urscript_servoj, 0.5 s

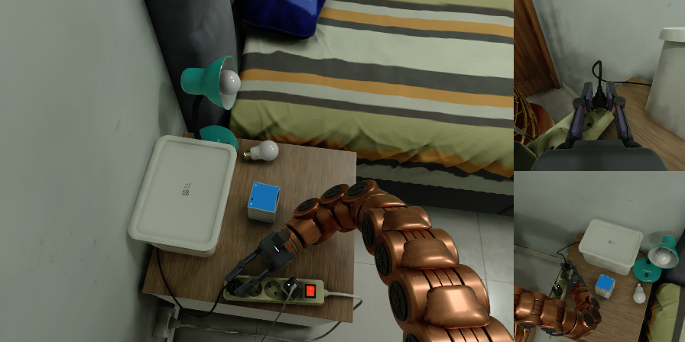R joints -4 31 -4 12 60 36 31, 440 338 67, -71 70 -4, 70 71 3, 23. Torso joints 355. Camera 336 278 860, 42 6 -90, 14 -99 0
servoj([-0.0702, 0.5429, -0.0656, 0.2131, 1.0524, 0.6263, 0.5349])
rq_move(195)
set_torso([0.355])

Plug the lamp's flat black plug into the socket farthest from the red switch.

servoj([-0.0720, 0.5497, -0.0654, 0.2070, 1.0524, 0.6271, 0.5394])
rq_move(213)
